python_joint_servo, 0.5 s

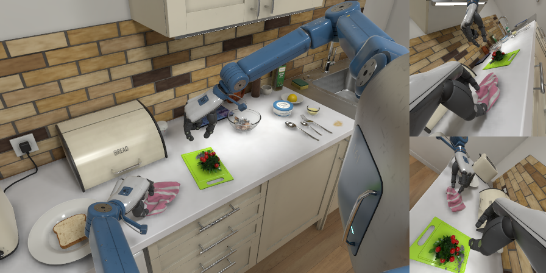R joints 20 94 -41 122 59 -34 14, 585 -509 1085, 11 -18 -98, 88 47 1, 23, tips 21 36 177, 21 98 178, 9 62 106, -14 57 94, -30 55 85. L joints 58 6 -81 56 128 -42 -82, 726 -260 947, -3 -47 -88, 6 88 -47, 28, tips 21 -32 176, 21 -101 178, 9 -62 105, -14 -57 94, -30 -55 85. Torso joints 568. Camera 370 439 1765, 16 -80 -58, -98 -19 -2
right.servo_j([0.348, 1.641, -0.723, 2.138, 1.031, -0.597, 0.251])
right.gripper.move(0.023)
right.move_thumb(0.021, 0.036, 0.177)
right.move_index(0.021, 0.098, 0.178)
right.move_middle(0.009, 0.062, 0.106)
right.move_ring(-0.014, 0.057, 0.094)
right.move_little(-0.030, 0.055, 0.085)
left.servo_j([1.013, 0.111, -1.411, 0.984, 2.236, -0.732, -1.437])
left.gripper.move(0.028)
left.move_thumb(0.021, -0.032, 0.176)
left.move_index(0.021, -0.101, 0.178)
left.move_middle(0.009, -0.062, 0.105)
left.move_ring(-0.014, -0.057, 0.094)
left.move_little(-0.030, -0.055, 0.085)
torso.move(0.568)

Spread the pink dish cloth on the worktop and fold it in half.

right.servo_j([0.348, 1.644, -0.724, 2.140, 1.031, -0.594, 0.253])
right.gripper.move(0.022)
right.move_thumb(0.021, 0.037, 0.177)
right.move_index(0.021, 0.097, 0.178)
right.move_little(-0.030, 0.055, 0.084)
left.servo_j([1.139, 0.128, -1.543, 1.081, 2.137, -0.680, -1.162])
left.gripper.move(0.031)
left.move_thumb(0.021, -0.030, 0.177)
left.move_middle(0.009, -0.061, 0.105)
left.move_little(-0.030, -0.056, 0.085)
